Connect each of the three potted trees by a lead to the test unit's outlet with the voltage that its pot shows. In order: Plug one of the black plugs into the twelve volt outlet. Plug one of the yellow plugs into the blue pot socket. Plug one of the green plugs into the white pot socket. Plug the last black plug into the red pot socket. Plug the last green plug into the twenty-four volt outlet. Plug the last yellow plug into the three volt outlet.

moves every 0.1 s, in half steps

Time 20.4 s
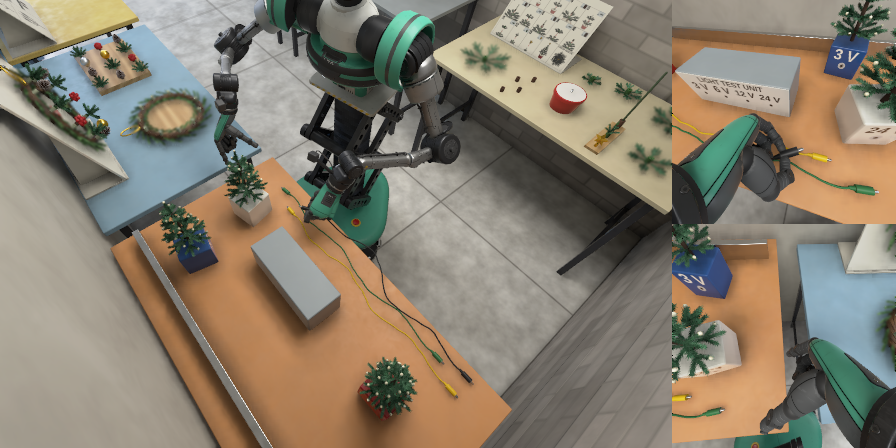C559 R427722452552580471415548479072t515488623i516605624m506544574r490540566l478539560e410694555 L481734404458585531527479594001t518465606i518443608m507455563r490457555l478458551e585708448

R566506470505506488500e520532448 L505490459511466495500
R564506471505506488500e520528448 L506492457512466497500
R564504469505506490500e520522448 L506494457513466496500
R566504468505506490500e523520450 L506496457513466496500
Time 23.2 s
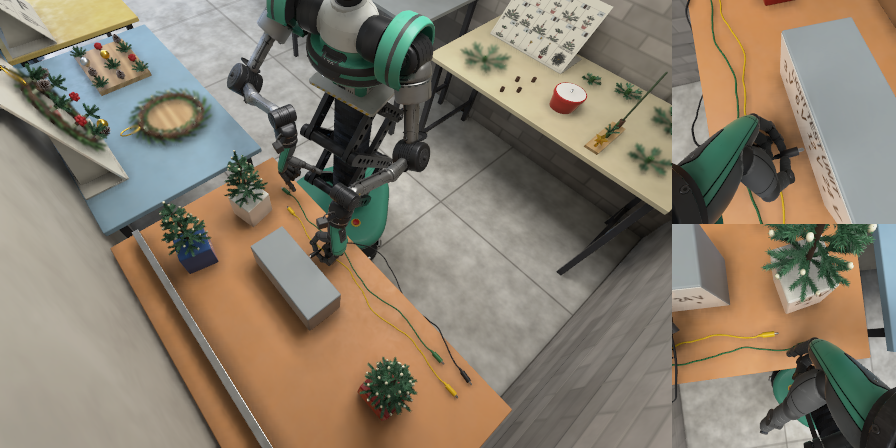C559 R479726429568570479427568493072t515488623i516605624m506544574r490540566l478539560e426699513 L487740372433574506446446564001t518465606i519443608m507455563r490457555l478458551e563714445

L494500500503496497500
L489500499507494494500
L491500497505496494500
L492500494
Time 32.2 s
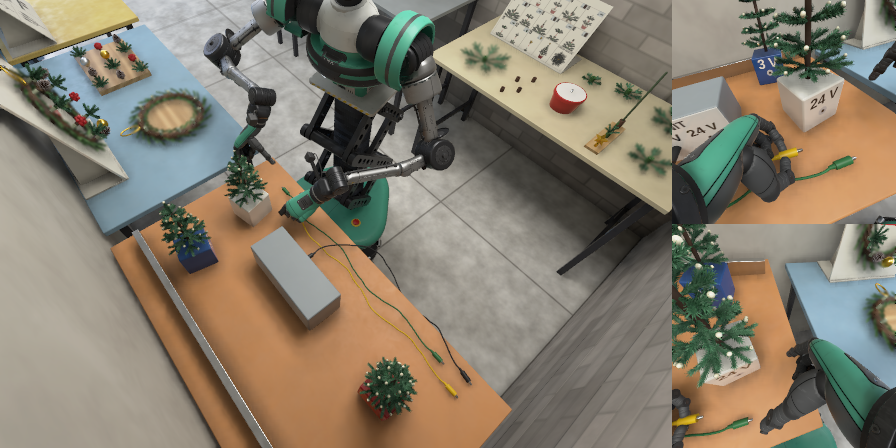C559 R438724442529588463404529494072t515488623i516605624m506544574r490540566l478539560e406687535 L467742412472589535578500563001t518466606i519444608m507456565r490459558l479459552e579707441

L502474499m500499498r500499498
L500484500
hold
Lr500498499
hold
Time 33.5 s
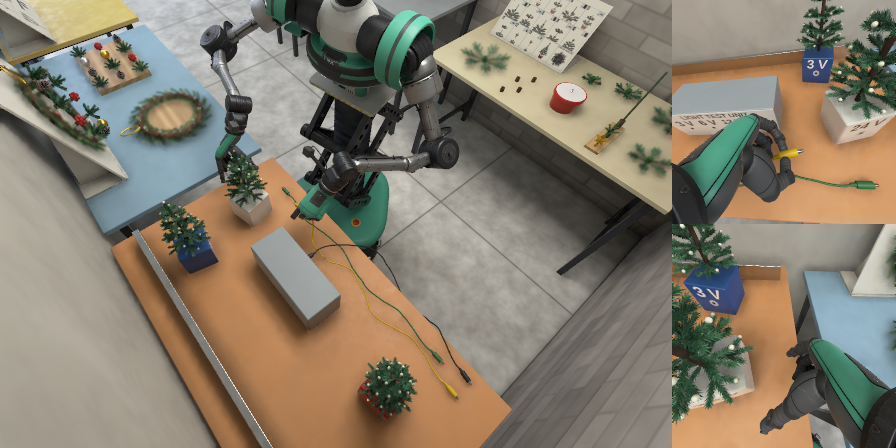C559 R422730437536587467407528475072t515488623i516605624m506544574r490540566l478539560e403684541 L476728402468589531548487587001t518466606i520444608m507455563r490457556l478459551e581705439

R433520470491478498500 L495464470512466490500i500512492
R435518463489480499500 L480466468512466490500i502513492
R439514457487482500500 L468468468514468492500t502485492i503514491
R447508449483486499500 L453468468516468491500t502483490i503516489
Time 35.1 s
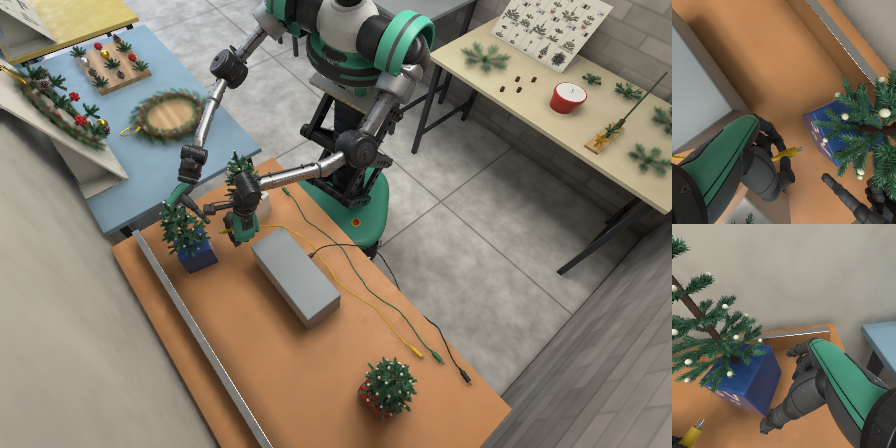C559 R391734389535565433411501454072t515488623i516605624m506544574r490540566l478539560e415688514 L423731385441570540469435569001t518465606i519444608m507454562r490457556l478458551e517690428

R517498466 L503564503514476506500
R517498472 L497542497510482505500t501484491i503516490
R512498478 L486522494506490505500t501488494i502512493l501500499
R508498483 L477506492t501492496i502509495
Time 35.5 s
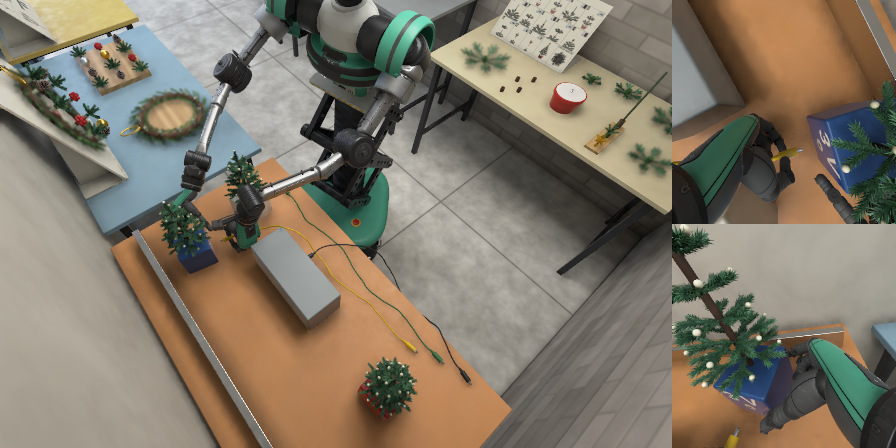C559 R395734382535565432411500455072t515488623i516605624m506544574r490540566l478539560e419687508 L421740384433564537463428559001t518466606i520444608m507454562r490457556l478458551e515691431

R506500486 L479502492
Lt501491496i500509495
R503500495 L498500499l500500501
L500500500
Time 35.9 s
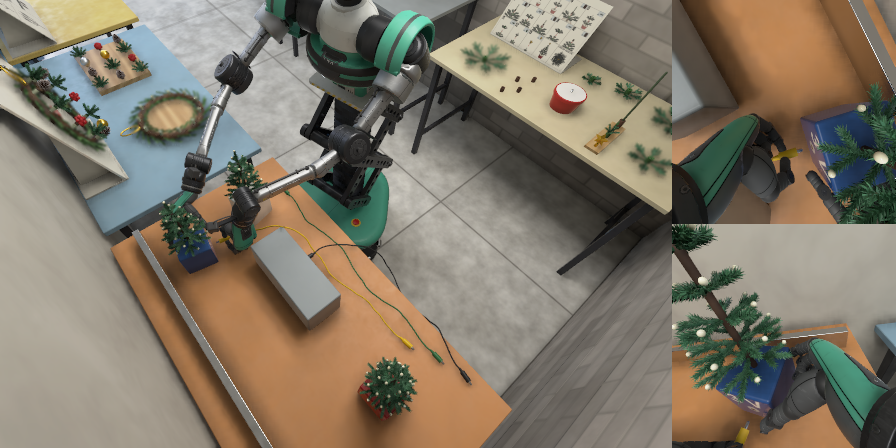C559 R395734381534565432411500455072t515488623i515606624m506544574r490540566l478539560e420687506 L419740384433564537463428559002t517466606i519444608m507454562r490457556l478458550e512687431

hold
hold
L495498497
Rt500512503i500487503m500500499r500501499l501501499 L493498496
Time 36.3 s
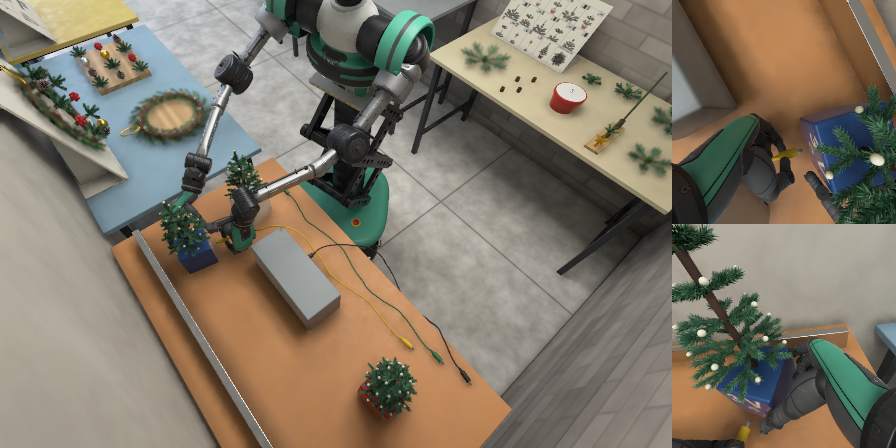C559 R396734381534565432411500455072t515488623i515606623m506544574r490540566l478539560e420687506 L418740383433565537463428559002t517466606i519444608m507454562r490457556l478458551e511687431

Rt500526505i500474505m500500497r500500497l501501497 L493498498
Rt501536504i501465504 L498498499
Rt502534503m500500497r500500497l501500497
Rt502538501i502464502m500500497r500500497l501500498
Rm500500497r500500497l500500498
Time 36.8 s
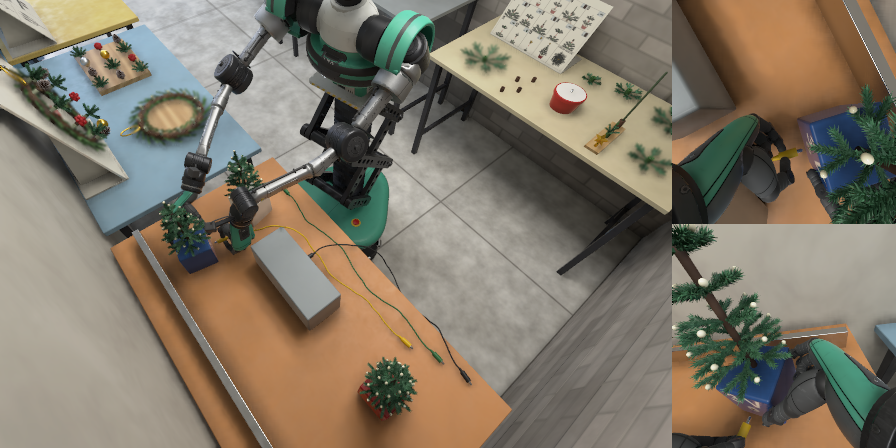C559 R395734381534565432411500455061t514496625i514599625m506544570r490540562l479539556e420687506 L418740383433565537463428559002t517466606i519444608m507454562r490457556l478458551e510685431

Rm500500497r500500497l500500498 L499500498
hold
Rm501500497r500501497l500501498
hold
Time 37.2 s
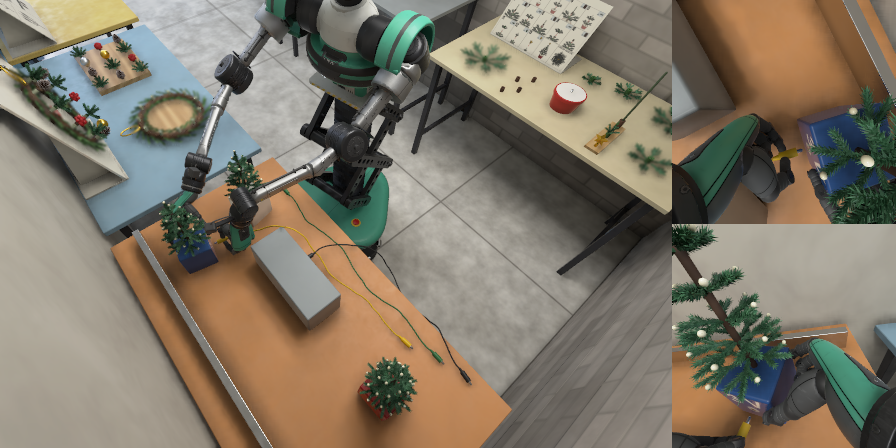C559 R395734381534565432411500455060t515497625i514599625m506544566r490540559l478540553e420687506 L417740383433565537463428559002t517466606i519444608m507454562r490457556l478458551e510685431

Rm500500497r500501498l500501498 L498500499
L495500497
Rm500501498r500501499l500501499 L493500498
L493500496
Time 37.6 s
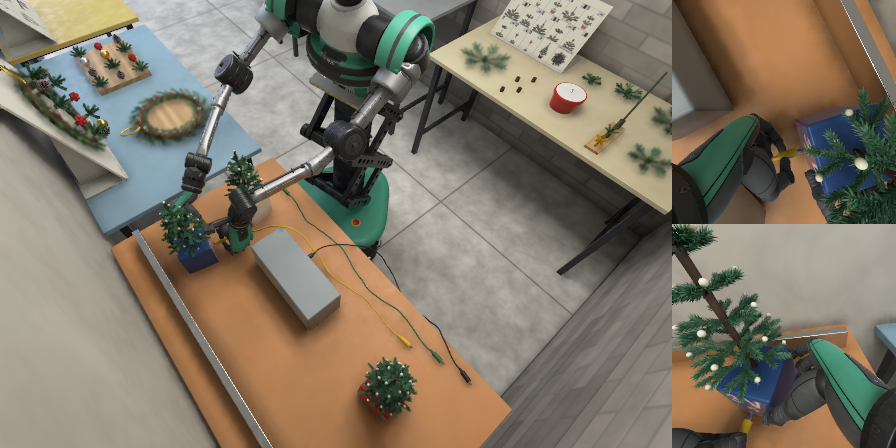C559 R395734381534565432411500455060t515497625i514599625m506544564r490541557l478541552e420687506 L416740382433565537463428559002t517466606i519444608m507454562r490457556l478458551e508683431

L491500497
Rr500501499 L491500497e488478495
L492500494e486472496
L491500492e477464500
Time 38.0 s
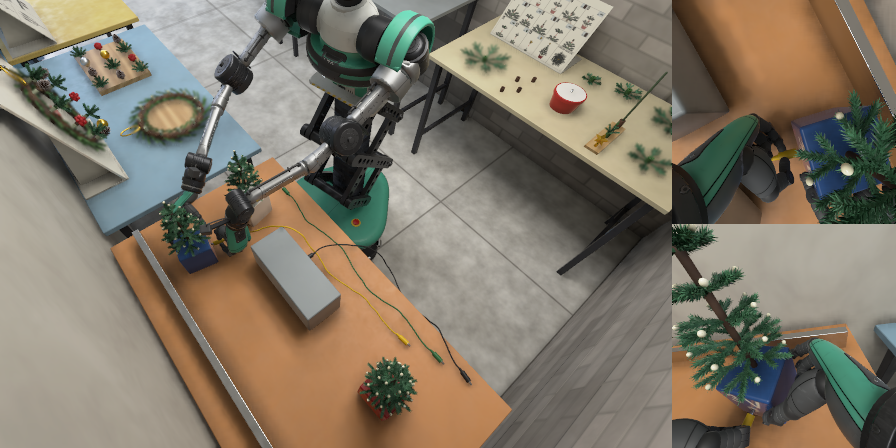C559 R395734381534565432411500455060t515497625i514599625m507545563r490542556l478542551e420687506 L415740381433565537463428559002t516466606i519444608m507454562r490457556l478458551e505678430

L488498495t502489494i502511494e467450510
L490496495t503487494i503512493e462442513
Lt504486493i503514492e474458512
Lt505484491i504515490
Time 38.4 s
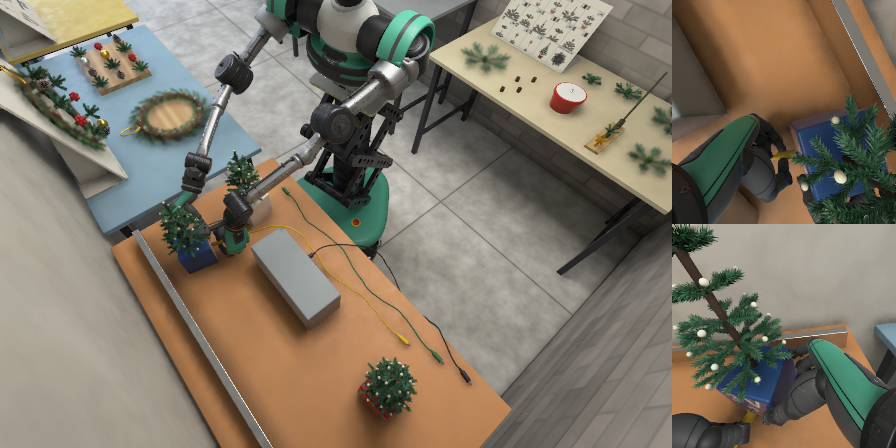C559 R395734381534565432411500455060t515497625i514599625m507545563r490542556l478542551e420687506 L414740380433565537463428559001t514466606i519444608m507454562r490457556l478458551e499669432

Lt505482490i504517489
Lt505482489
Rt500533501r499501499l500500499
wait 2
R508500500
R512500499
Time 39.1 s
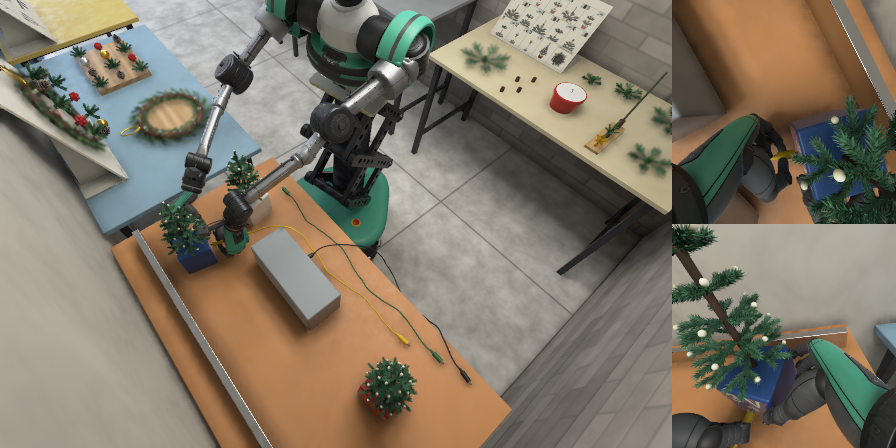C559 R395734381534565432410500456060t515497625i514599625m507545563r490543556l478542551e420687506 L414740380433565537463428559001t514465606i519444608m507454562r490457556l478458551e499668432

R514502498
R516502499
R519502501
R521502502 L497496503500500500500
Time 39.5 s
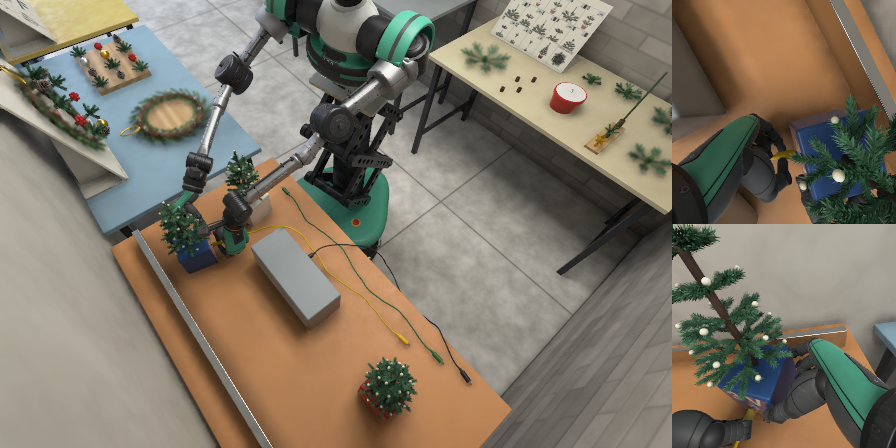C559 R396734381534565432410500456059t515499626i513601625m507545563r490543556l478542551e420688507 L414740380433565537463428559001t514465606i519444608m507454562r490457556l478458551e499668432

R521502502t499529500
R523502501
hold
Rt497526500i505459503
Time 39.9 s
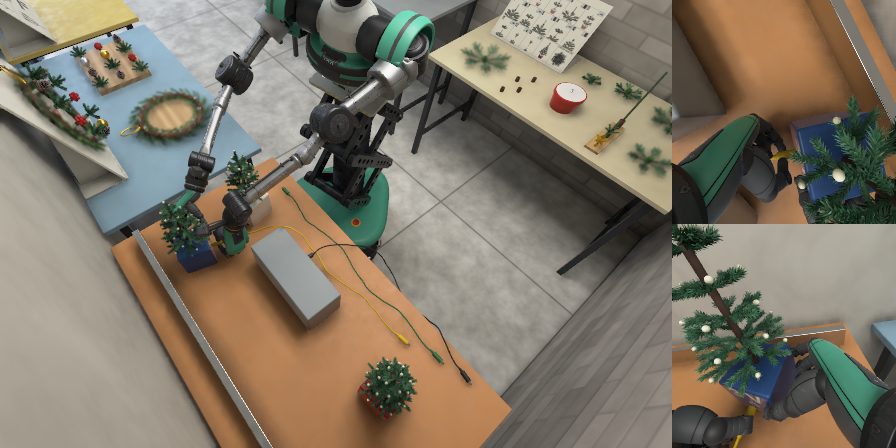C559 R397734382533565431410500457058t516502626i513604624m507545563r490543556l478542551e420689508 L414740380433565537462428559001t514465606i519444608m507454562r490457556l478458551e499668432

R513502496
R508502493
Rt495527500
hold
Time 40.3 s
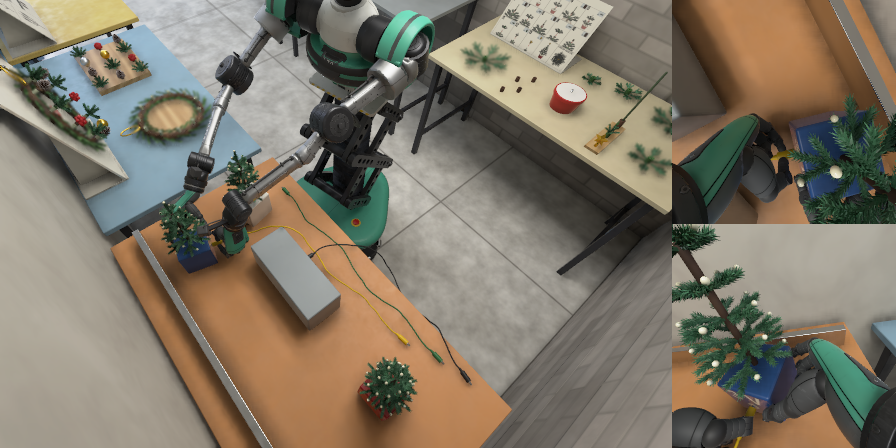C559 R396734381533565431410500457058t516500626i514601624m507545563r490543556l478542551e420688507 L414740380433565537462428559001t515465606i519444608m507454562r490457556l478458551e499668432

R512500497
hold
hold
R518502499
R525502501
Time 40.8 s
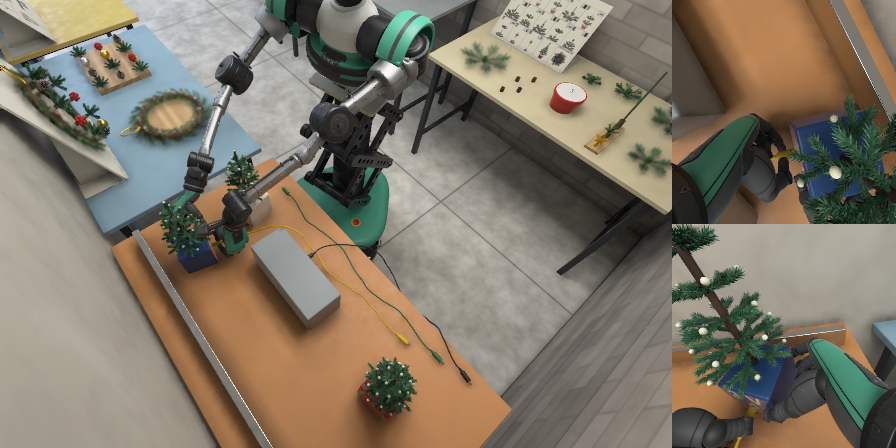C559 R397734381533565431410501457058t515500626i515601624m507545563r490543556l478542551e420688507 L414740380433565537462428559001t515465606i519444608m507454562r490457556l478458551e499668432

R528502502
R528504504
R530504504
R530504504t501529499i501460503
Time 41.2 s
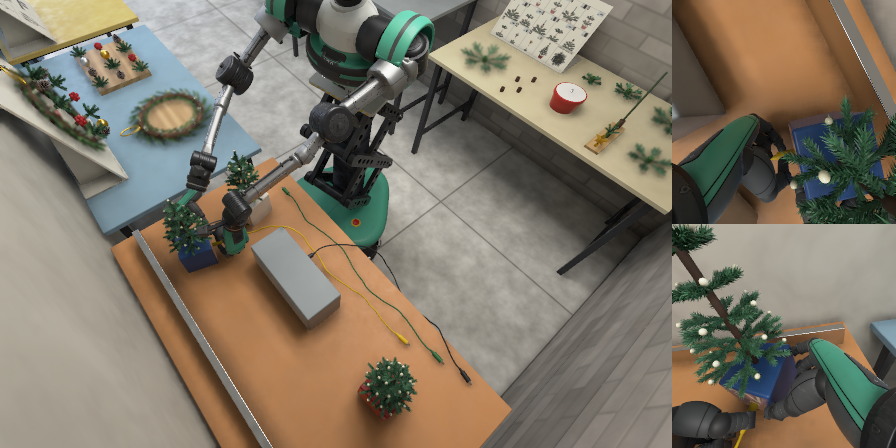C559 R398733382532565431410500457056t515503626i515605623m507545563r490543556l478542551e420690509 L414740380433565537462428559001t514465606i519444608m507454562r490457556l478458551e499668432

R528504502
R523506500
R515504494
R510504491
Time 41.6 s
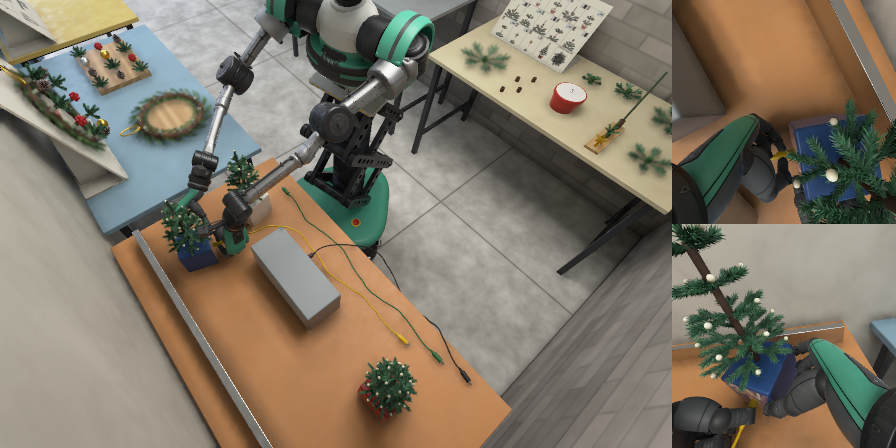C559 R399734383533565431410500457056t517505627i512607622m507545563r490543556l478542551e420690509 L414740380433565536462428559001t514465606i519444608m507454562r490457556l478458551e499668432

R510502493
Rt500528499i505459505
hold
hold
Rt499515501i502480505 Lt505484491i504515490m500501501r499501501l501501501
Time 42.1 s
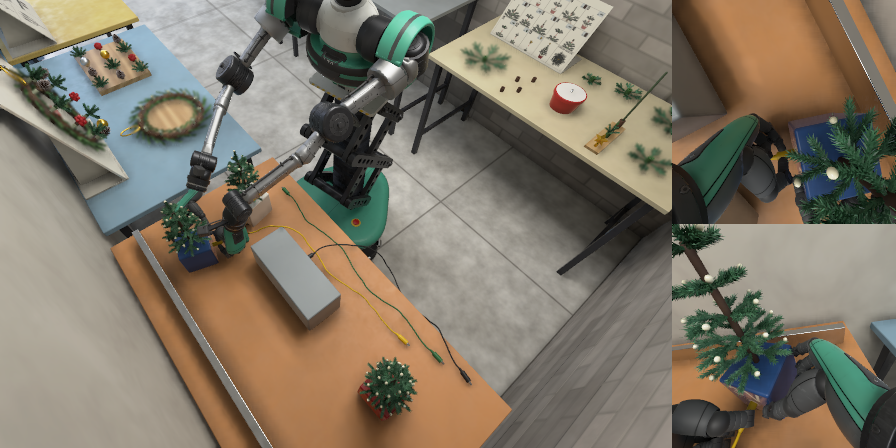C559 R398734382533565431410500457057t517503626i512605623m507545563r490543556l478542551e420690509 L414740380433565537462428559001t515465606i519444608m507454562r490457556l478458551e499668432

Rt499500500i500499500 Lt503493497i501505496m500501505r499501502l500500502
Rt500499500i499500500 Lt503504501i499493499m500503508r500501505l501503505
Rt500499500i500499500 Lt502508501i498489500m500501507r500502506l500502504
Rt500498500i500498501 Lt502510501i498488500r500501504l500501503
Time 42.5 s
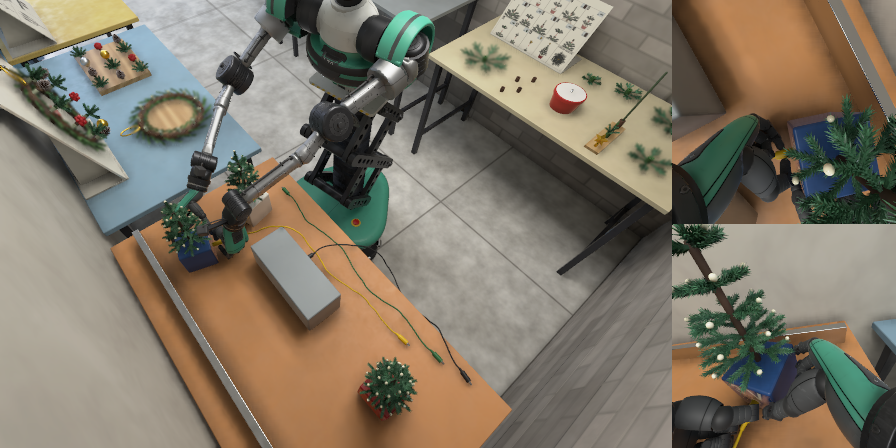C559 R399734382533565432410500456062t517501626i511611620m507545563r490543556l478542551e420690509 L413740380433565537463428559009t517470607i518436607m507457570r490459561l478460555e499668432

Rt500497500i501497502 L500500500500500500500t501507500m499499505l500500502
Rt499492499i503498502m500499504r500498504l501499503 L500500500t501502500i500498500r500500502l501500503
Rt499491498i505494504m500499507r500499504 Ll501500503
Rt499491498i506490505m500498507r500498507l501498506 Lt500499500m500500501r500500502l501500504
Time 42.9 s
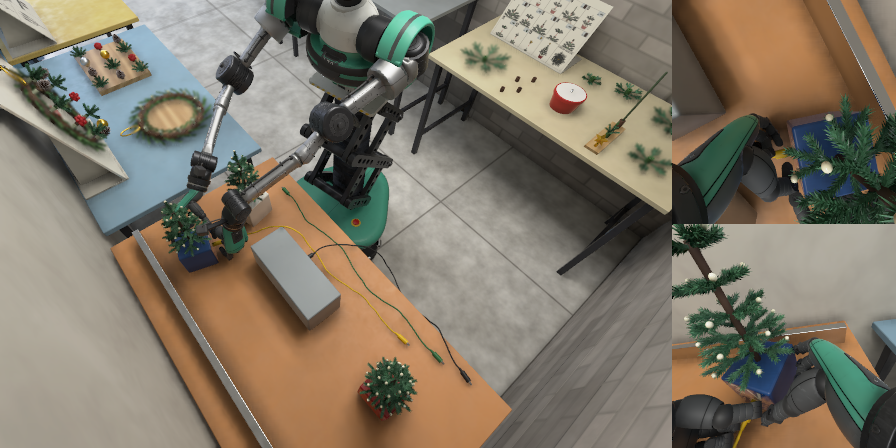C559 R399734382533565432410500456069t516495625i512614619m507544567r490542558l478541553e420690509 L413740380433565536463428559015t518474607i517431608m506456574r490459564l479460558e499668432

R509502495t499494498i506488506m500500506l500499503 Li500501500r500500502l501501504
Rt499496499i505487506m500500504r500500504
Ri504487505r500500502l500500502 Lm500500501r500501501
Ri503486505m499500502r500500502
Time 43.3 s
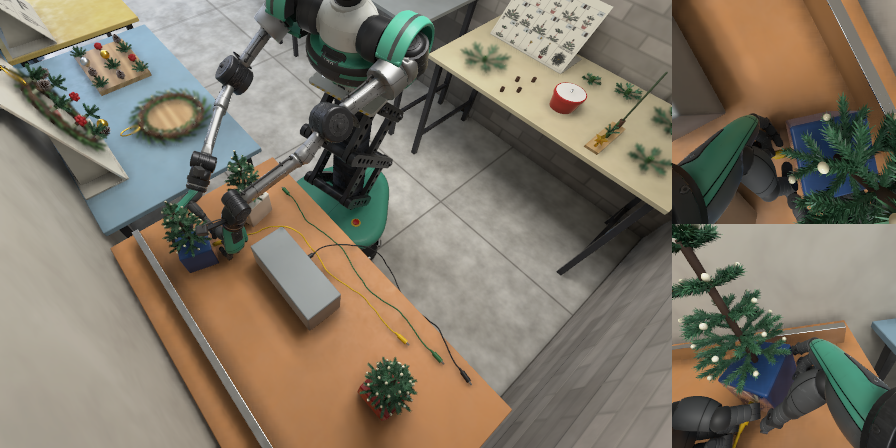C559 R398734382533565432410500456073t515488623i516610622m507543573r490541564l478540556e420690509 L413740380433565537463428559014t518474607i517432608m506456573r490459566l479461562e499668432

Rr500500502 Lm500500502
Ri502487504m500500501r500500502l501500502 L504496499l500500499e518526491
R512498499 L512488499
R511498501i501487504 L521482502
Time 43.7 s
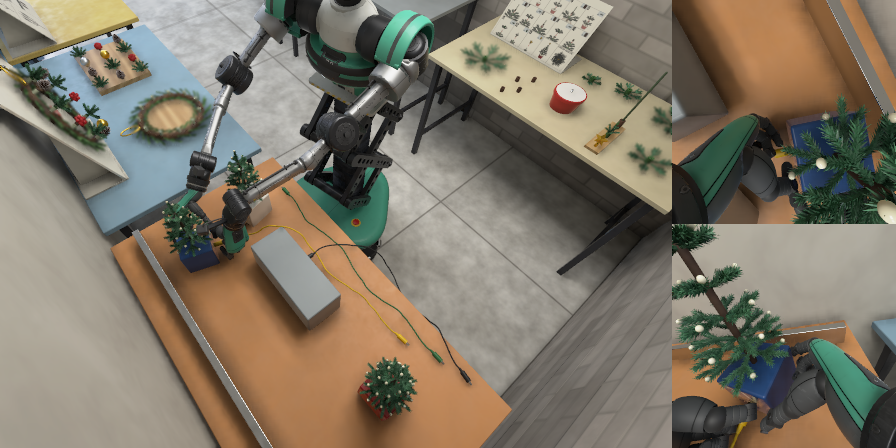C559 R398734383534565432410500456070t515488623i517604624m506543574r490541566l479539559e420689509 L414738380433565536462429559014t518473606i517432608m506457575r490460566l479461561e503674430

R509498502 L528478502l500500499
R508498506 L532470503498504501500m500500499
R505498509i501493502 L534460502493510498500e551528475
R501498512i500494501 L523452506488518495500e533506478
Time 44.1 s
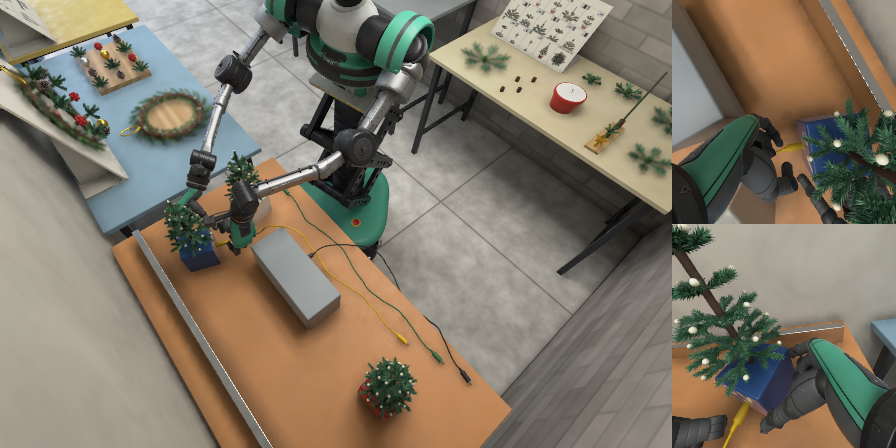C559 R398734384534565432411500455069t515488623i517601625m506543574r490541566l479539559e419690510 L420733381435567536464431562014t518473606i517432608m506456574r490460566l479461560e515684425

R500496513i500496501 L509446508483526492500
R496496516i499497500 L505436509479530494500
R495498518 L515434510480530495500
R493498519 L528436510480530497500
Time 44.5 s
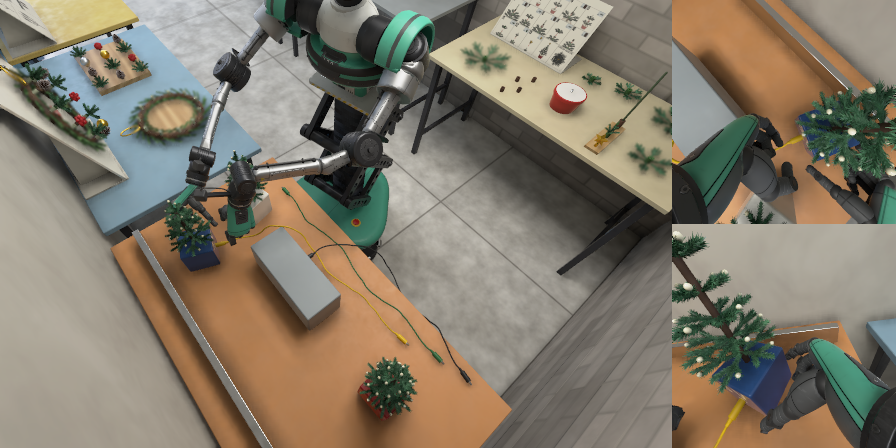C559 R397734387534565432411500455067t515488623i516598626m506543574r490541566l479539559e417690514 L423720383446575539475442578014t518473606i517432608m506457574r490460566l479461560e519683422

R491498519 L543444510480532497500
R491498519i499503500 L557452510483532499500
R491496519i499507499 L569462513484532501500
R493496519500498500500i499507498 L578474517486534502500
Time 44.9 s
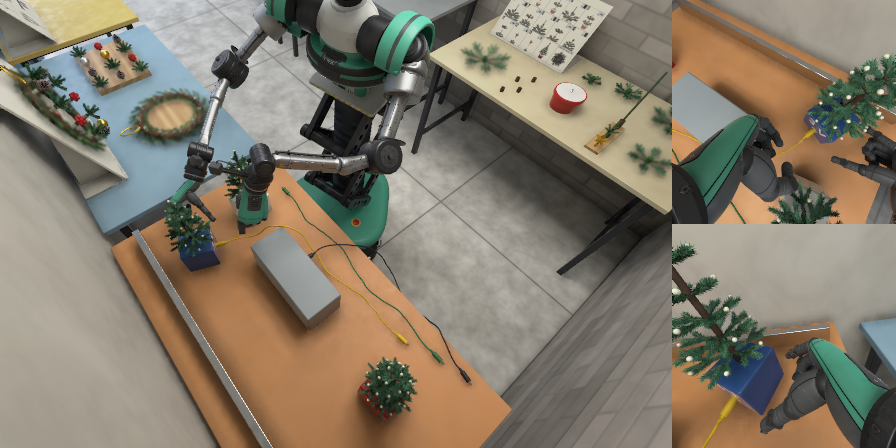C559 R395733391534565432411500455069t515488623i515601625m506543574r490541566l479539559e415691518 L435710386456581538494455589014t518473606i517432608m506457574r490460566l479461560e532685417

R497496520500496500500 L585486519486534502500
R501498518500496500500i500503499 L588502522487534504500
R501498516502496499500 L590520528488536503500
R502498514502494499500 L581532534488534503500
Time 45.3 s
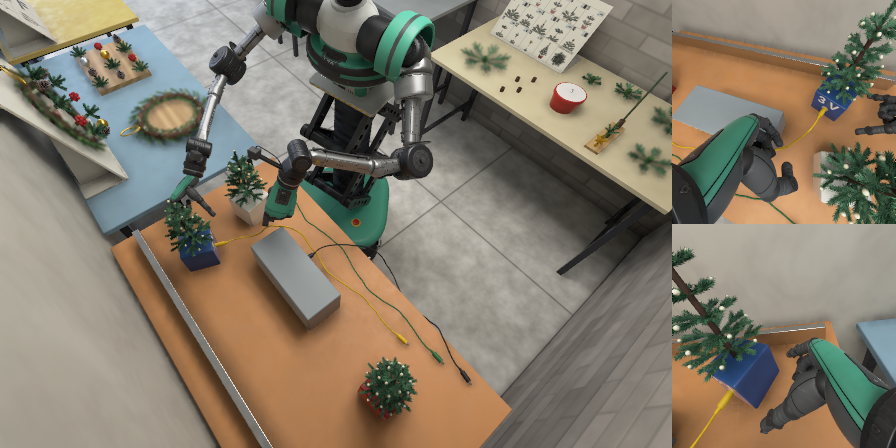C559 R395733395536565434412501452071t515488623i515605624m506543574r490541566l479539559e412690522 L457711392466585539521466592014t518473606i517432608m506457574r490460566l479461560e554690416

R504496513500494500500 L569540542487534506500
R504496513500494500500 L553548551488534508500
R502498514 L540550557488534508500
R500498513502496499500 L524550562488532508500
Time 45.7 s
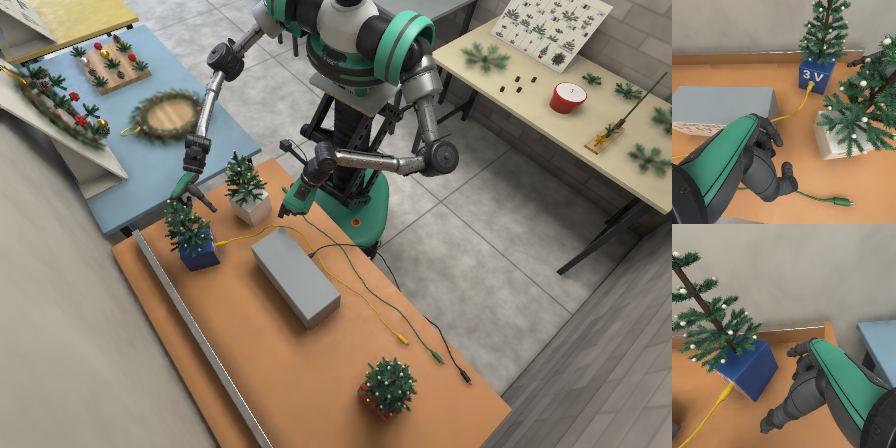C559 R396732398539566435414500449071t515488623i515606624m506543574r490541566l479539559e410689525 L466720402471588538543476587014t518473606i517432608m506457574r490460566l479461560e573692421

R499498511 L511550566488532510500
R498498509500496500500 L501550568487532512500
R501500510 L495550568487532512500
R501498510501498502500 L490542564489528512500
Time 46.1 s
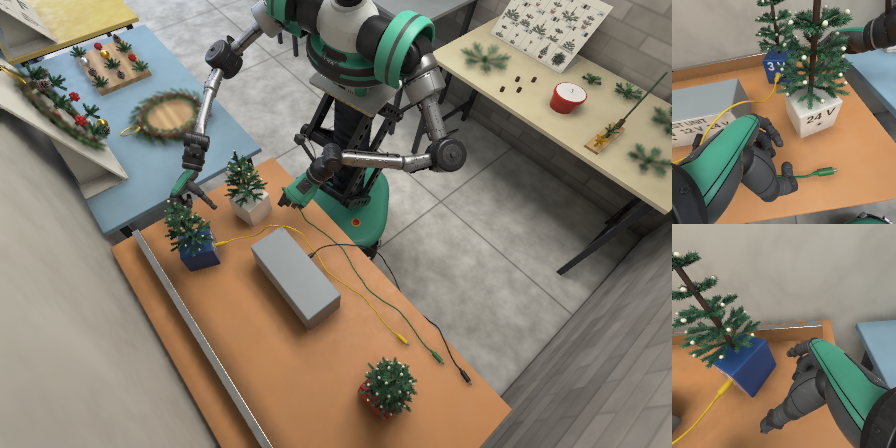C559 R396732400540566436415501447071t515488623i515606624m506543574r490541566l479539559e409688527 L467731417473589536564489576014t518473606i517432608m506457574r490460566l479461560e581694427

R500498508501498502500 L487534554493522511500
R502500506500496500500 L488526543495518510500
R501500504 L489520534496514507500
R501498504500498500500 L493514525495510506500
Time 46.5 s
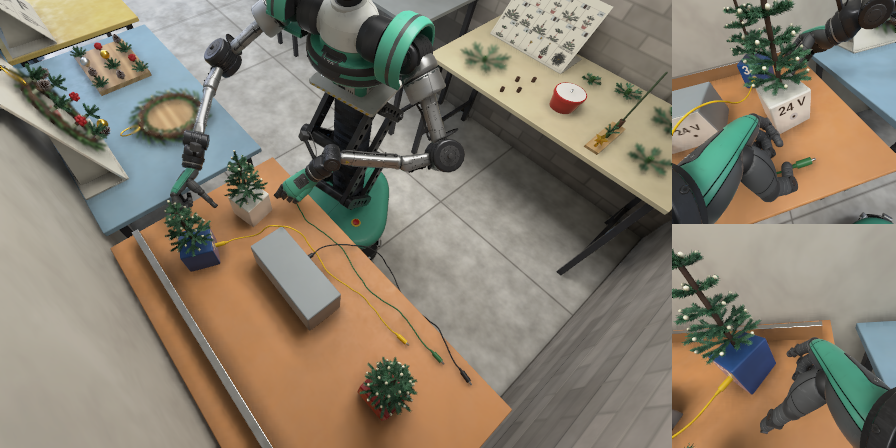C559 R396732401541566437416501446071t515488623i515606624m506543574r490541566l479539559e408688528 L464737427472589535575498566014t518473606i517432608m506457574r490460566l479461560e582697430

R502498506502498499500 L497510518497508505500
L498504509
L499502502500502500500
hold
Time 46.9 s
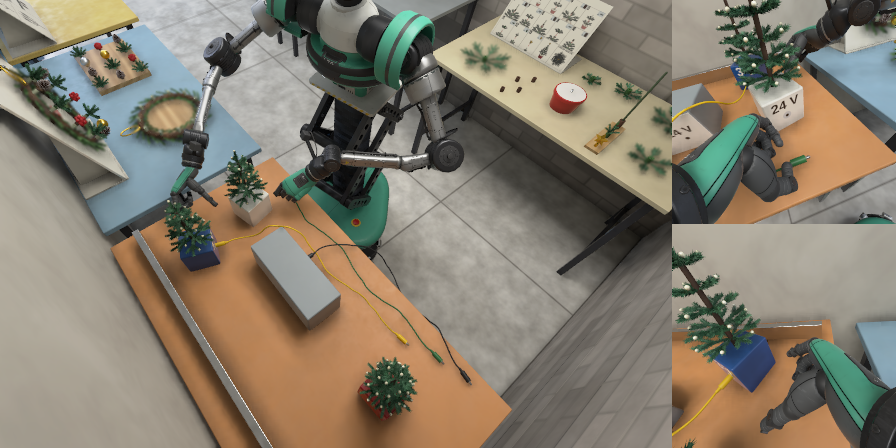C559 R396732402542567438417501445071t515488623i515606624m506543574r490541566l479539559e407687529 L463739429472589535578500563014t518473606i517432608m506457574r490460566l479461560e582698430

L500500500
hold
hold
L495516510
L491534517t500497499i500502499m500500499l500499499
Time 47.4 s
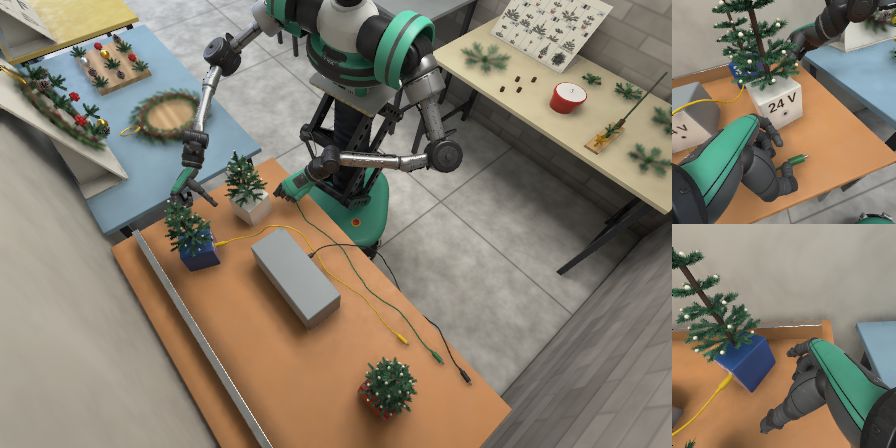C559 R396732402542567438417501445071t515488623i515606624m506543574r490541566l479539559e407687529 L463740430472589535578500563014t518473606i517432608m506457574r490460566l479461560e581699431

L492540515t500499500i500501500m501500500
L494536508t500497499i500502499m500500499
L497530505t500501500i500500501m500500501
L499524502
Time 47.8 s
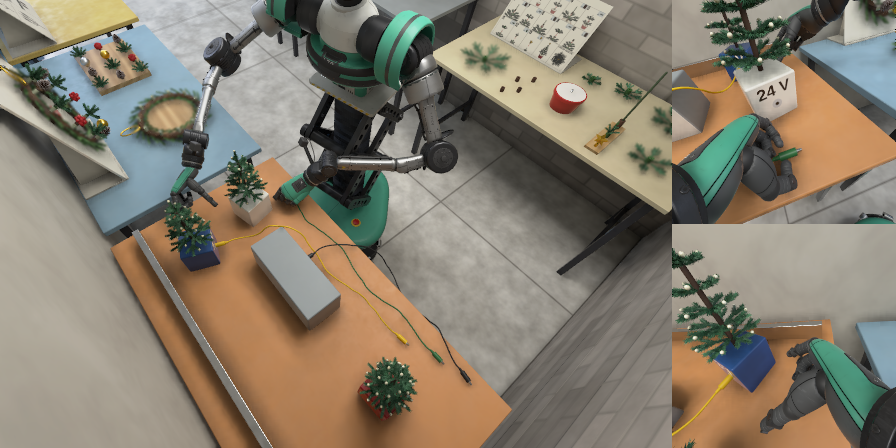C559 R396732402542567438417501445071t515488623i515606624m506543574r490541566l479539559e407687529 L461749432472589535578500563012t518472606i517433607m506457574r490460566l479461559e579702434

L500514500
hold
hold
R500500500 Lt500499501i500502501
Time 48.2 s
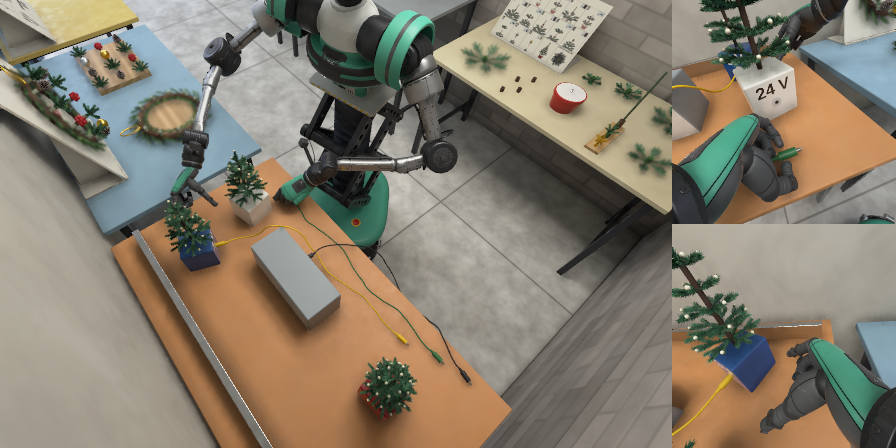C559 R396732402542567438417501445071t515488623i515606624m506543574r490541566l479539559e407687529 L461749432471589535578500563012t518472606i518434607m506457575r490460566l479461559e579702434

Lt499496501i500504501
hold
Lt499496500i500505500
Li501505500
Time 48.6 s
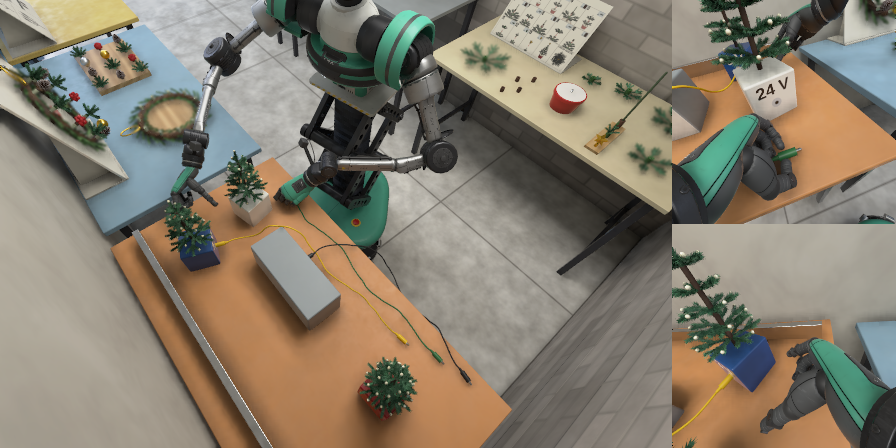C559 R396732402542567438417501445071t515488623i515606624m506543574r490541566l479539559e407687529 L461749432471589535578500563007t518469606i518438608m506457574r490460566l479461559e579702434

L502508499t500498500i501505500
Lt500498500i501505500
Lt499497500i500505500
Lt499499500i499500500
Lt499499499i500501499m500500499
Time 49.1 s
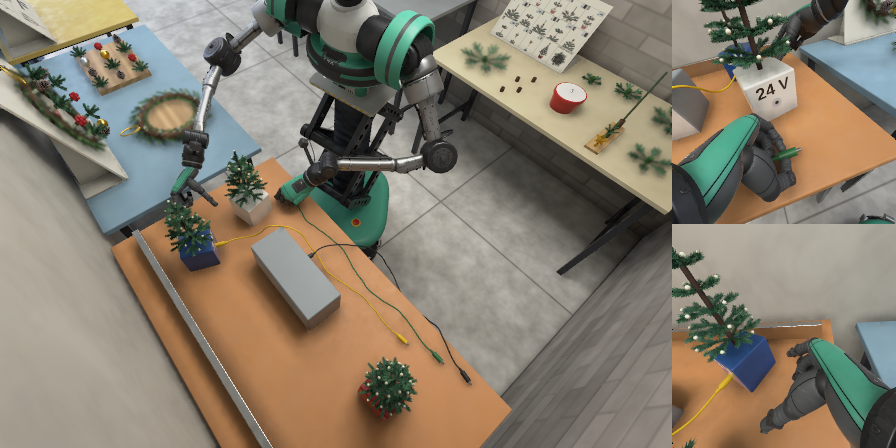C559 R396732402542567438417501445071t515488623i515606624m506543574r490541566l479539559e407687529 L461749432471589535578500563003t518467606i519443608m506457575r490460566l479461559e579702434

Lt500497498i501503498m500500497r500500497l500500497
Lt500498499l501500497
Lt500498499m500500497r500500497
Lt499497499i500505499m500500497r500500497l501499498
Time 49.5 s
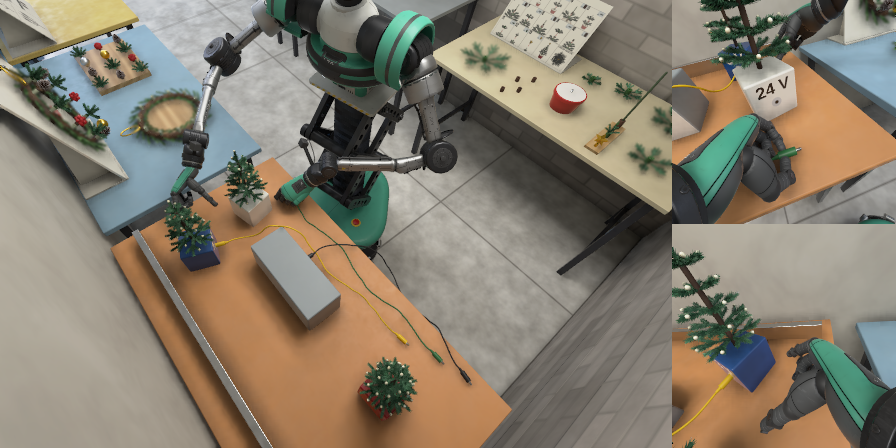C559 R396732402542567438417501445071t515488623i515606624m506543574r490541566l479539559e407687529 L461749432471589535578500563001t519466605i519443607m506457572r490460563l479461557e579702434

L502500499t500492497i501510496m500500497l500500498
L502494499t501486493i503515492m500500497r500500497l500500498
L502484499t502484491i504515490m500500497r500499497l500500498
L500474500t502486493i503513493m500500497l500499498
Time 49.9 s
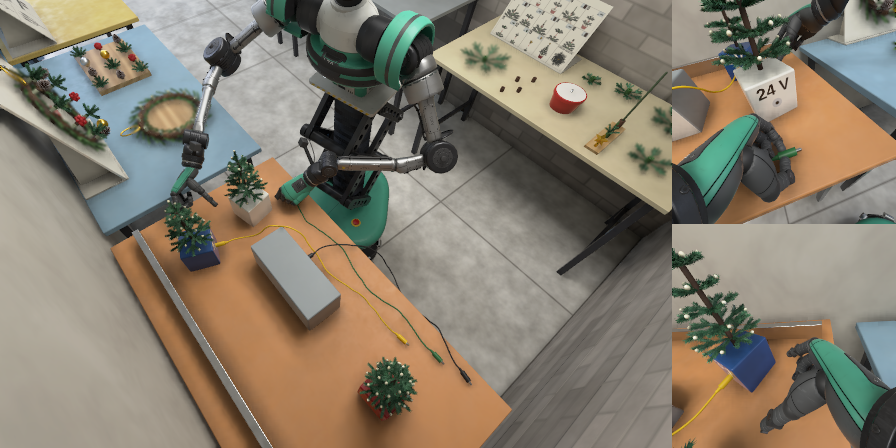C559 R396732402542567438417501445071t515488623i515606624m506543574r490541566l479539559e407687529 L461749432472589535578500563000t518466606i519444607m506456568r490460560l479460555e580702434

L500468500t501491496i502509496m500500497r500499497l500499498
L500464500t501492497i502508497m500500497l500499498
L500466500i502508496r500499498l500499498
L502472499m500499498
